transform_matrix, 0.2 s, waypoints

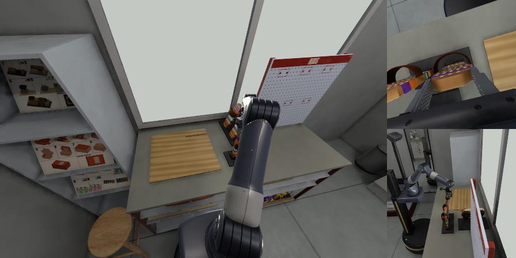R 524 -302 252, -26 0 -97, -1 100 0, 71. Base. Head -12 43. Camera 22 136 843, 72 -15 -68, -20 -98 0
matrix: -0.966 -0.007 -0.259 0.524 -0.006 1.000 -0.004 -0.302 0.259 -0.002 -0.966 0.252; gripper: 0.071
base: 0.000 0.000 0.000
head: -0.205 0.749

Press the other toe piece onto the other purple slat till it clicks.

matrix: -0.967 -0.008 -0.256 0.524 -0.008 1.000 0.001 -0.301 0.256 0.003 -0.967 0.255; gripper: 0.060
